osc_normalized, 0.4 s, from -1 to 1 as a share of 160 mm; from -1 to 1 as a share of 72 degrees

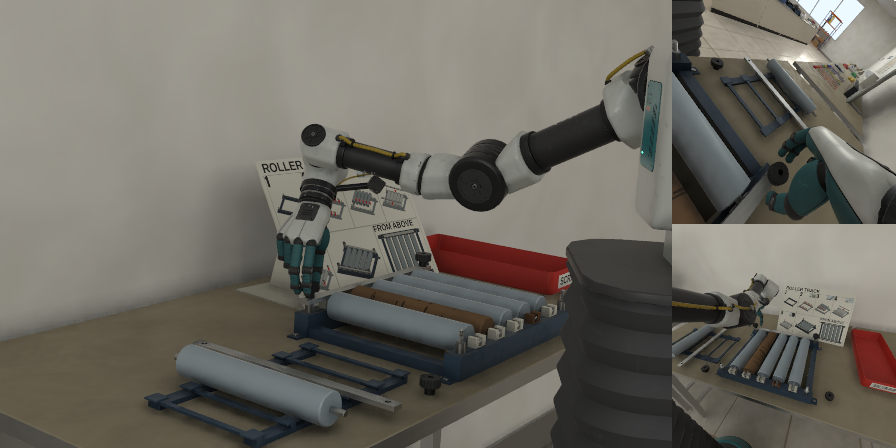R 544 -380 92, 0 0 -100, 21 98 0, 49, tips 16 14 124, 24 79 125, 6 77 125, -10 41 61, -22 40 54. Base. Camera 328 1306 532, 10 -98 -19, -99 -11 5

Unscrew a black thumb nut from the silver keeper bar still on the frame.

[-0.002, 0.000, 0.002, 0.001, 0.001, -0.076, 0.01, 0.000, 0.000, 0.000, 0.000, 0.000, 0.000, 0.000, 0.000, 0.000, 0.000, 0.002, 0.015, 0.006, -0.007, 0.030, 0.000, 0.000, 0.000]
